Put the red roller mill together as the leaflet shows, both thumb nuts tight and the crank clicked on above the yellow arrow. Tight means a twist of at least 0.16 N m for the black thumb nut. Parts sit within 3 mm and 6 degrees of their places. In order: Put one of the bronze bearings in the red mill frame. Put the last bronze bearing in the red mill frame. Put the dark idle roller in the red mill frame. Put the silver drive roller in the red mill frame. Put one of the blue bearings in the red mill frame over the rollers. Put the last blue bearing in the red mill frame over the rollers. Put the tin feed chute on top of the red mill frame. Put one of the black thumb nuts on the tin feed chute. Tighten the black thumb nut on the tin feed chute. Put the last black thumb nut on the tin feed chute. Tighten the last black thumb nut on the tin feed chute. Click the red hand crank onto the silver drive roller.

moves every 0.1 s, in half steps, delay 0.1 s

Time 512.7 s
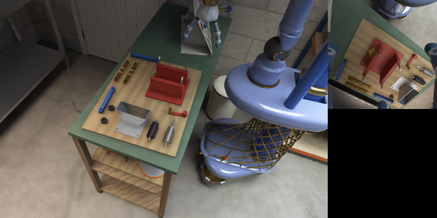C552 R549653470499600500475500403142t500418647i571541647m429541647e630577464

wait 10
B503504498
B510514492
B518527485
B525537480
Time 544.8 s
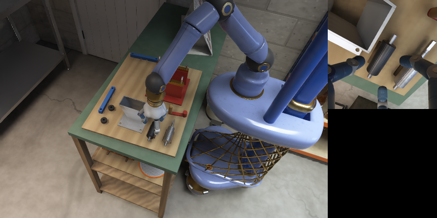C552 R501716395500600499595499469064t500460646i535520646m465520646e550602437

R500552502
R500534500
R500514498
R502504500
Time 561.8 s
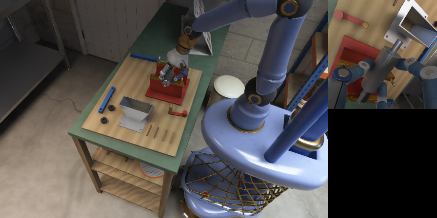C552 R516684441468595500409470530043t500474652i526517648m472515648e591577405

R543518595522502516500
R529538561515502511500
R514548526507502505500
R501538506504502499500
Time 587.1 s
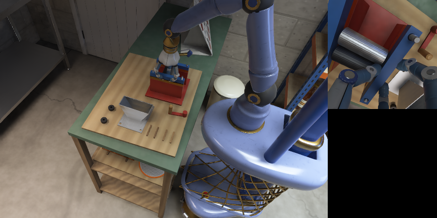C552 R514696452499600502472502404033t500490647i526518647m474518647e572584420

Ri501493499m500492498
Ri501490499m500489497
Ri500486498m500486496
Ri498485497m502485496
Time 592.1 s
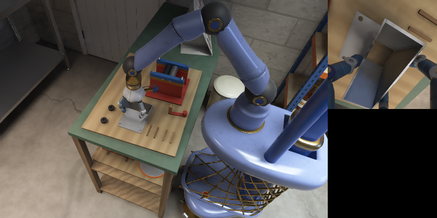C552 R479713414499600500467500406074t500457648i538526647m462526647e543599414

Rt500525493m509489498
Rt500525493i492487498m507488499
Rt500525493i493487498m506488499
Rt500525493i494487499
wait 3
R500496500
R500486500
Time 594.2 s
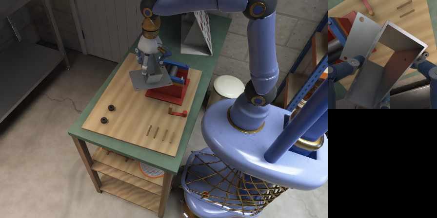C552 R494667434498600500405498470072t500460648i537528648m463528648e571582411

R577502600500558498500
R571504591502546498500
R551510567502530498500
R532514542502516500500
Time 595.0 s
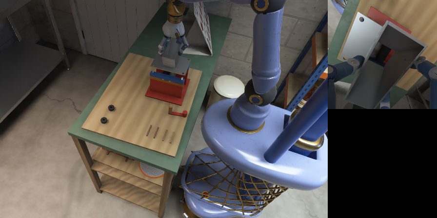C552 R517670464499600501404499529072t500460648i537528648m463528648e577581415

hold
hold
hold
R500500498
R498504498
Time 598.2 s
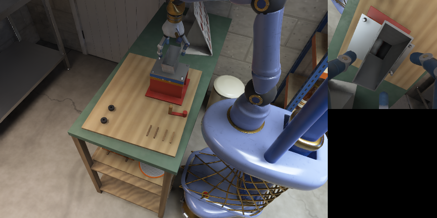C552 R517669464499600501404499529096t500445647i547531647m453531647e577581414

Rm500499500
R498496498t500507500i498498500m501498500
R479482496500498500500t500513500i494496500m506496500
R456470493502496498500i491494500m509494500
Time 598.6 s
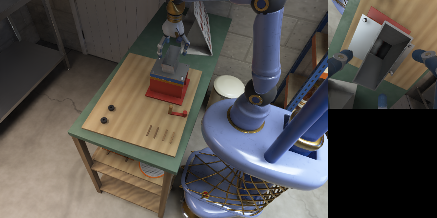C552 R516668464499600501404499529105t500440647i553531647m447531647e577581414

R421478482502494498500i490494500m509495500
R391498470502492500500i490494500m510494500
R379518460502490500500t500502500i490494500m510494500
R381530450502490500500t500505500i490494500m510494500
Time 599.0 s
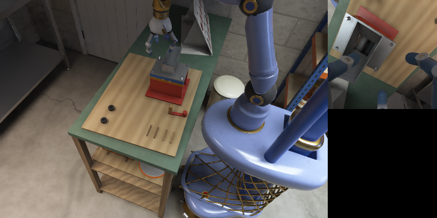C552 R504664461500600502403500526084t500452647i544525647m456526647e567585417

R387538440500492502500t500510500i489494500m510494500
R394546433500492502500t500512500i490495500m510494500
R403554429500492502500t500512500i495497500m505497500
R408560424501492504500t500505500i497498500m505498500
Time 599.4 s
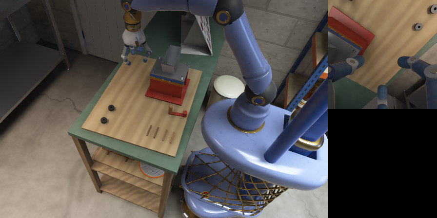C552 R476672448502600503402501519057t500461647i530518647m469518647e549595418

R417564420499492504500t500502500m502499500
R427568415498492502500t500504499i493496498m508496498
R434574412498494502500t500502500i499500500m501499500
R438578409498494502500t500502500
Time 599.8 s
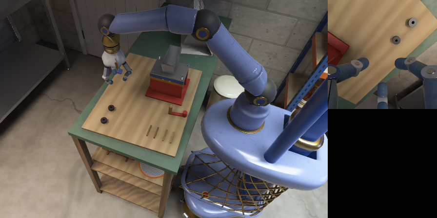C552 R458686431501600502401501513047t500467647i527515647m474515647e535607413

R449580413497494503500
R462582420497494503500
R475574440i501500500
R486562464
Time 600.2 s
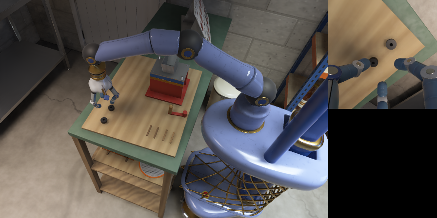C552 R446703412501600501400501509045t500469646i526516647m474515647e525620406

R493542485
R497520497
R500506500
hold
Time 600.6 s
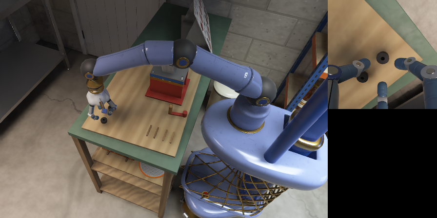C552 R444712407500600500400500508045t500469646i527516647m474515647e522626404

hold
R500528500
R500554500
R500560500
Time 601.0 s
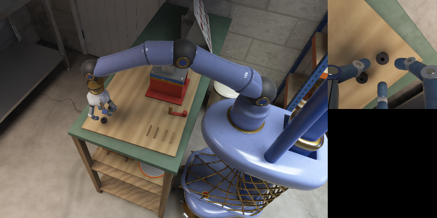C552 R444713407500600500400500508045t500469646i527516647m474515647e521627404

R500552500
R500534500
R500516500
R500504500
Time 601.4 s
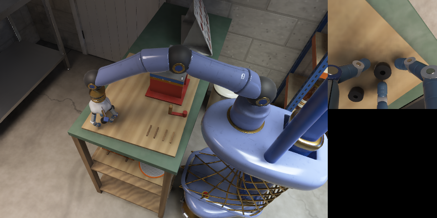C552 R444726407500600500400500508045t500469646i527516647m474515647e519632404

hold
hold
hold
Rt500512500i491495500m509495500
hold
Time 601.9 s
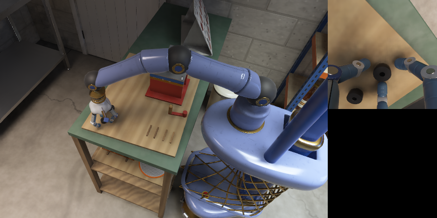C552 R444727407500600500400500508045t500469646i527516647m474515647e519632404

Ri491495500m509495500
hold
Ri496497499m504498499
Rt500502500i493496498m505497498
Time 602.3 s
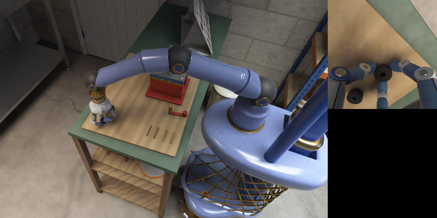C552 R444727407500600500400500508026t500480647i519511648m481511648e519632404

Rt500503499i491495497m507496496
Rt500504499i489495496m509496496
Rt500506498i488495495m510496495
Rt500507497i487495494m511496494
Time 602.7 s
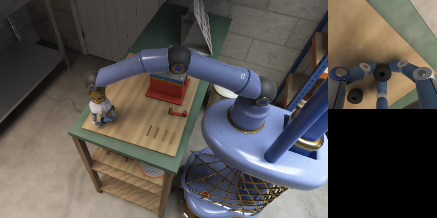C552 R444727407500600500400500508025t500480647i518510647m482509647e519632404

hold
hold
R500494500
R500486500
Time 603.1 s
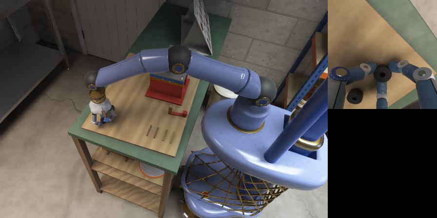C552 R444727407500600500400500508024t500481647i517510647m482510646e519632404

R502466502500496500500
R502440502500492500500
R506410499500484500500
R510390498500476500500
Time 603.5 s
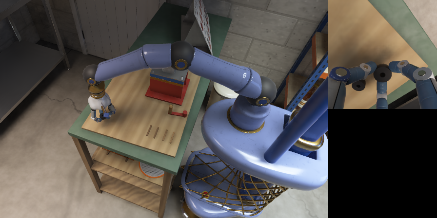C552 R444717407499600500400499504024t500481647i517510647m482510646e521628405

R522380497500468500500
R534378497500462500500
R551384491500456498500
R569396487500454498500
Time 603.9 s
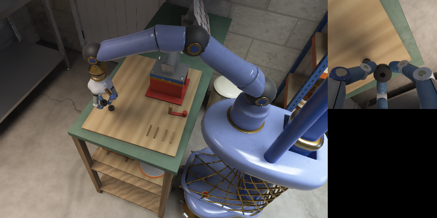C552 R450691406498600500402498478024t500481647i517510647m482510646e529613405

R590420481500450498500
R610444477500448498500
R622470478500448498500
R626488485500446498500
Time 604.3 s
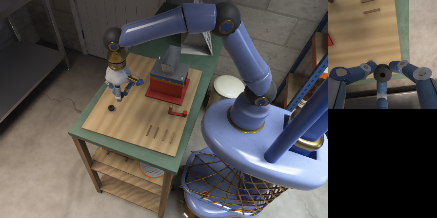C552 R470676402498600500417498444024t500481647i517510647m481510646e547594406

R627498499500446498500
R626500516499446496500
R621500540499446496500
R611502562500448498500
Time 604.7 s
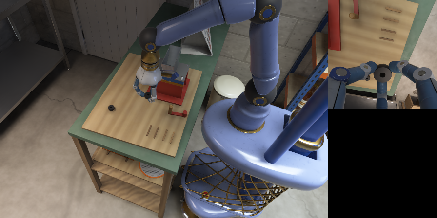C552 R498675403498600499446498416024t500481647i517510647m481510646e571582405

R598502583500450498500
R584500597500452498500
R574500605500456498500
R567504610502460498500
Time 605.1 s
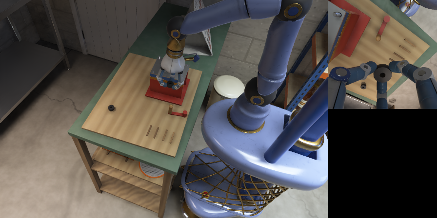C552 R518675421498600497480497402024t500481647i517510647m481510646e588578403

R560512608502466498500
R552520597502472498500
R534528571502480500500
R517534541502488500500
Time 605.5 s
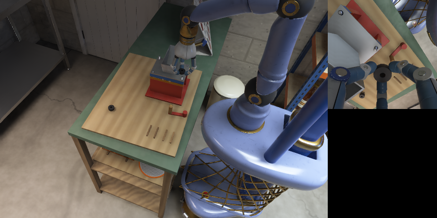C552 R530678443499600497504497400024t500481647i517510647m481510646e591577405

R506530519
R501520506
R500514500
R500510500
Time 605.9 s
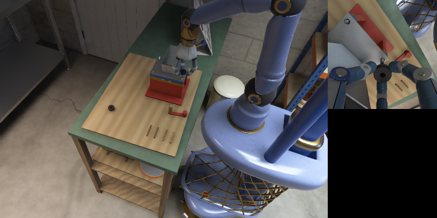C552 R531684446499600497507497400024t500481647i517510647m481510646e588578408

R500506500
hold
R500500500
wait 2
R500502500
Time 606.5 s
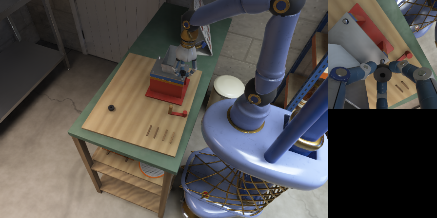C552 R531685446499600498507498400024t500481647i517510647m481510646e587578408

R500506500
R500508500
R500508500
R500508500
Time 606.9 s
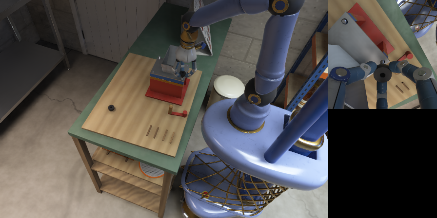C552 R531686446499600498507498400024t500481647i517510647m481510646e586578409

R500510500
R500510500
R498510500
R498512500t500501500i499499499m503500501
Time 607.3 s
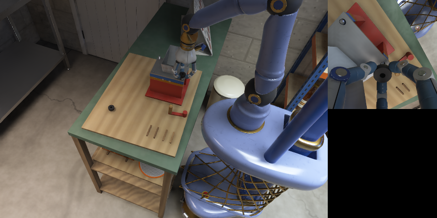C552 R531688446499600498507498400024t500481647i517510647m482510646e585578409

R500498500i498498499m505500502
Rm508499501
R500494498i495497498m509498499
Rt500503499i492497498m510497497
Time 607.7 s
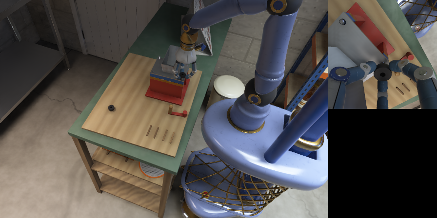C552 R531688446499600498507498400026t500480647i519510647m482511649e585578409

Rt500505498i490497497m509497495
hold
hold
R500494500
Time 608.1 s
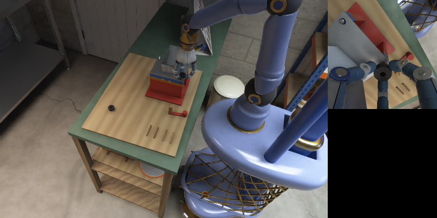C552 R531688446499600498507498400025t500480647i519510648m483511648e585578409

R500490500
hold
hold
hold
hold
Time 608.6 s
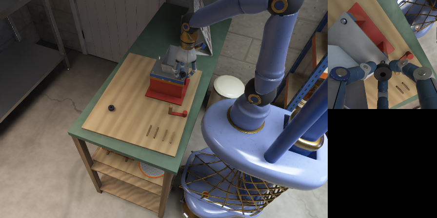C552 R531687446499600498507498400025t500480647i519510648m483511648e586578409

R498502500502500498500
R498504500
R500508500
R500508500
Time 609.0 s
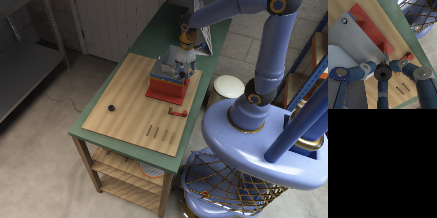C552 R531688446500600498507498400025t500480647i519510648m483511648e585578409

R500508500
R500508500
R500508500t500501499i496499498m501498498
R500508500i494499497m501497497
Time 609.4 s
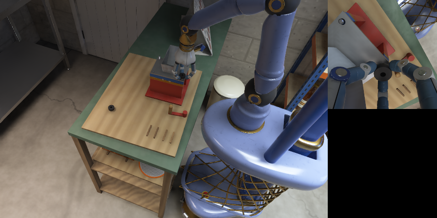C552 R531690446500600498507498400025t500480647i519510648m483511648e584579410

R500508500t500502499i492499496m501496497
R500506500t500504499i489498496m503496497
Rt500505499i488497495m505496497
Rt500506499i487496495m507497498
